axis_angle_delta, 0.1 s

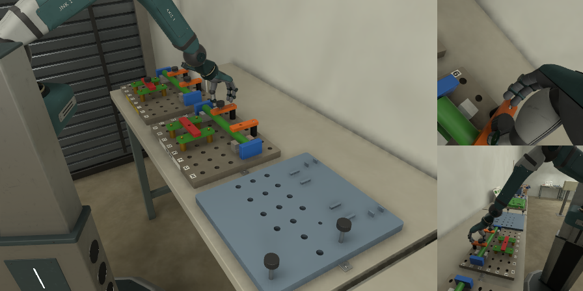R 454 -493 958, 0 1 -100, 60 -80 -1, 53, tips 15 11 124, 24 79 125, 7 79 125. Base. Camera -733 -509 1529, 84 3 -54, 0 -100 -6

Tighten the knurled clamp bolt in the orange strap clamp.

position: 1.4 -0.7 0.1; rotation: -0.32 0.00 0.95 1.6; gripper: 5.0; thumb: 0.0 0.3 0.0; index: 0.0 0.0 0.0; middle: 0.0 0.0 0.0
base: 0.0 0.0 0.0
